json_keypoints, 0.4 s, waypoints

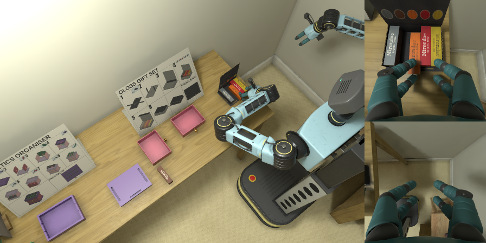R 477 -330 221, 34 0 -94, 0 -100 0, 32, tips 19 -24 131, 19 24 131, -19 24 131, -19 -25 131. L 466 21 35, 58 3 -82, 5 -100 0, 32, tips 19 24 131, 19 -24 131, -19 -25 131, -19 25 131. Base. Camera -11 764 1515, 34 -23 -91, -59 -81 -2
{"right": {"points": [435.9, -330.5, 333.7, 477.1, -304.3, 221.0, 477.1, -356.6, 221.0], "thumb": [18.6, -24.4, 131.3], "index": [18.6, 24.1, 131.3], "middle": [-18.6, 24.3, 131.2], "ring": [-18.6, -24.5, 131.2]}, "left": {"points": [396.9, 17.4, 133.3, 467.3, -4.7, 35.1, 464.6, 47.4, 35.3], "thumb": [19.0, 24.0, 131.1], "index": [18.6, -24.4, 131.2], "middle": [-18.6, -24.8, 131.2], "ring": [-18.6, 24.9, 131.0]}, "base": [0.0, 0.0, 0.000]}

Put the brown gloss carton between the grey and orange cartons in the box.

{"right": {"points": [435.9, -330.2, 333.7, 477.2, -304.0, 221.0, 477.2, -356.5, 221.1], "thumb": [19.0, -24.4, 131.7], "index": [18.6, 24.9, 131.6], "middle": [-18.6, 24.8, 131.2], "ring": [-18.6, -25.0, 131.2]}, "left": {"points": [415.5, 17.4, 133.5, 485.6, -4.9, 35.2, 482.6, 47.5, 35.1], "thumb": [19.0, 24.2, 131.2], "index": [18.6, -24.7, 131.3], "middle": [-18.6, -24.9, 131.1], "ring": [-18.6, 25.0, 131.0]}, "base": [0.0, 0.3, 0.000]}
